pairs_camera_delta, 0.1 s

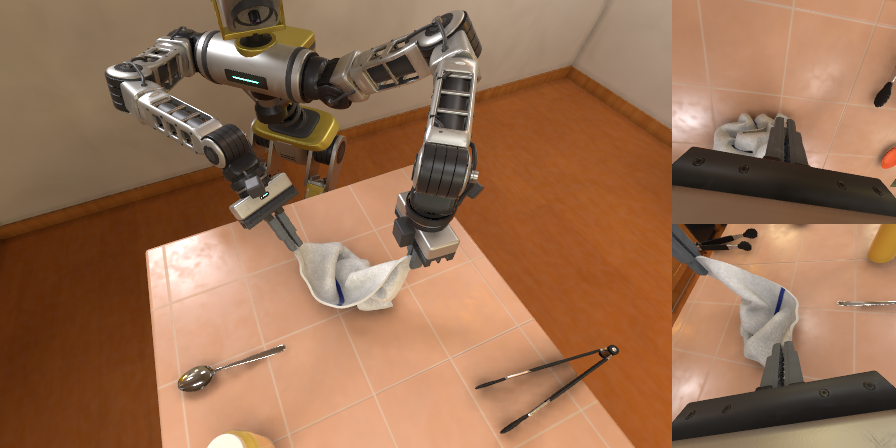R -81 35 626, 51 80 30, -72 59 -35, 4. L 137 62 576, 3 61 79, 29 75 -59, 3. Camera 628, -2 -58 -81

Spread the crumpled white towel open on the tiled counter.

R: position x=+7 y=-52 z=-13 rotation rx=+0.4 ry=-5.8 rz=-2.0 grip=-4 | L: position x=+22 y=-42 z=-16 rotation rx=-1.5 ry=+8.0 rz=+3.0 grip=-3
